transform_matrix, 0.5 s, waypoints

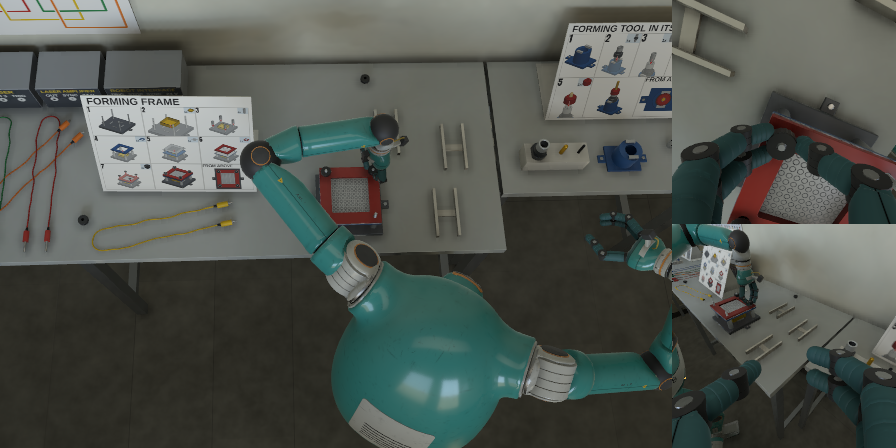R 400 -217 322, 23 86 -45, 97 -24 4, 40, tips 0 -29 146, 12 28 146, -12 28 146. L 378 329 105, -1 1 -100, -64 -77 0, 18, tips 0 18 145, 12 -17 146, -12 -17 146. Base. Camera -351 137 1784, 31 12 -94, 47 -88 4
right matrix: 0.071 0.971 0.230 0.400 0.448 -0.237 0.862 -0.217 0.891 0.042 -0.452 0.322; gripper: 0.040; thumb: 0.000 -0.029 0.146; index: 0.012 0.028 0.146; middle: -0.012 0.028 0.146
left matrix: 0.765 -0.644 -0.011 0.378 -0.644 -0.765 0.005 0.329 -0.012 0.003 -1.000 0.105; gripper: 0.018; thumb: 0.000 0.018 0.145; index: 0.012 -0.017 0.146; middle: -0.012 -0.017 0.146
base: 0.000 0.000 0.000

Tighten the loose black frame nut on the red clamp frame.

right matrix: 0.071 0.971 0.230 0.399 0.448 -0.237 0.862 -0.217 0.891 0.042 -0.452 0.321
left matrix: -0.314 -0.950 -0.004 0.377 -0.950 0.314 0.005 0.333 -0.004 0.005 -1.000 0.104; gripper: 0.003; thumb: 0.000 0.004 0.139; index: 0.012 -0.006 0.142; middle: -0.012 -0.007 0.142
